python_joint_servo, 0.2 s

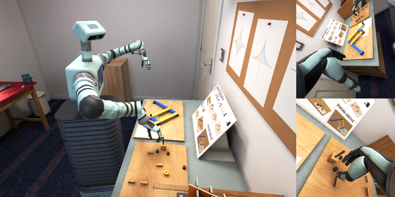R joints 57 91 -78 130 57 -80 129, 413 -368 94, -1 0 -100, 85 -53 -1, 29, tips 13 18 104, 18 60 105, 3 60 105. L joints 20 84 5 106 139 -93 -9, 420 369 273, 0 0 -100, -50 87 0, 81, tips 13 10 103, 18 -89 104, 3 -90 105. Torso joints 248. Base. Camera 348 -1105 734, 5 88 -46, 100 -8 -5
right.servo_j([0.992, 1.595, -1.354, 2.277, 0.993, -1.396, 2.247])
right.gripper.move(0.029)
right.move_thumb(0.013, 0.018, 0.104)
right.move_index(0.018, 0.060, 0.105)
right.move_middle(0.003, 0.060, 0.105)
left.servo_j([0.348, 1.474, 0.080, 1.853, 2.428, -1.618, -0.156])
left.gripper.move(0.081)
left.move_thumb(0.013, 0.010, 0.103)
left.move_index(0.018, -0.089, 0.104)
left.move_middle(0.003, -0.090, 0.105)
torso.move(0.248)
base.move(0.000, 0.000, 0.000)

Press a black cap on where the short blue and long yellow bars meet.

right.servo_j([0.976, 1.584, -1.358, 2.252, 0.993, -1.427, 2.310])
